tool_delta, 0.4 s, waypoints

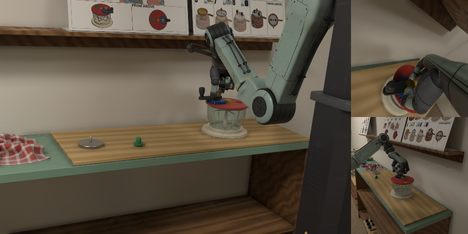R 179 333 1599, -1 100 0, 43 0 90, 10, tips 23 35 129, 23 76 131, 8 52 77, -13 49 70. Camera 1303, 2 25 97, 100 -7 0

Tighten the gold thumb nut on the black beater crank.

R500501500500499517502t500499500i500501500m500500502r500500501
